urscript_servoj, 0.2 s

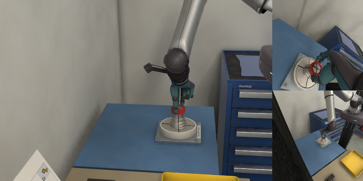R joints 37 65 42 112 95 -73 -9, 414 -116 108, 1 2 -100, -32 -95 -2, 45, tips 16 16 124, 24 76 126, 6 77 125, -10 43 56, -22 42 51. Torso joints 888. Base. Camera 576 1156 690, -1 -93 -37, -100 2 -3
servoj([0.6446, 1.1274, 0.7305, 1.9518, 1.6552, -1.2781, -0.1585])
rq_move(136)
set_thumb([0.016, 0.016, 0.124])
set_index([0.024, 0.076, 0.126])
set_middle([0.006, 0.077, 0.125])
set_ring([-0.010, 0.043, 0.056])
set_little([-0.022, 0.042, 0.051])
set_torso([0.888])
set_base([0.000, 0.000, 0.0000])

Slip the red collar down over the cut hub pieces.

servoj([0.6384, 1.1433, 0.7199, 1.9448, 1.6431, -1.2725, -0.1499])
rq_move(176)
set_thumb([0.017, 0.038, 0.120])
set_index([0.023, 0.065, 0.123])
set_middle([0.006, 0.066, 0.122])
set_ring([-0.010, 0.042, 0.056])
set_little([-0.021, 0.041, 0.051])
